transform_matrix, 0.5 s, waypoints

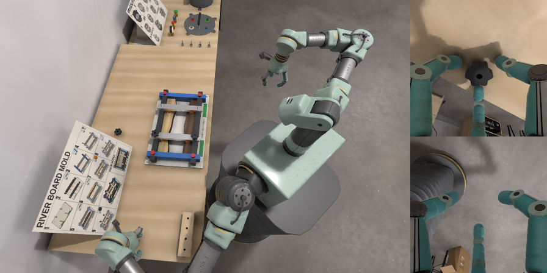R 334 -354 170, 0 0 -100, -29 -96 0, 64, tips 0 -40 147, 35 20 147, -35 20 146. L 184 612 17, 0 0 -100, 39 -92 0, 55, tips 0 36 147, 31 -18 146, -31 -18 147. Base. Camera 6 358 1002, 34 -27 -90, -65 -76 -1
right matrix: 0.958 -0.286 0.000 0.334 -0.286 -0.958 0.004 -0.354 -0.001 -0.004 -1.000 0.170; gripper: 0.064; thumb: 0.000 -0.040 0.147; index: 0.035 0.020 0.147; middle: -0.035 0.020 0.146
left matrix: 0.921 0.390 -0.003 0.184 0.390 -0.921 0.002 0.612 -0.002 -0.003 -1.000 0.017; gripper: 0.055; thumb: 0.000 0.036 0.147; index: 0.031 -0.018 0.146; middle: -0.031 -0.018 0.147
base: 0.000 0.000 0.000

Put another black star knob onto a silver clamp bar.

right matrix: 0.958 -0.286 0.000 0.334 -0.286 -0.958 0.005 -0.354 -0.001 -0.004 -1.000 0.170; thumb: 0.000 -0.041 0.146; middle: -0.035 0.020 0.147
left matrix: 0.921 0.390 -0.003 0.186 0.390 -0.921 0.002 0.611 -0.002 -0.003 -1.000 0.019; gripper: 0.043; thumb: 0.000 0.030 0.147; index: 0.027 -0.016 0.146; middle: -0.026 -0.015 0.147
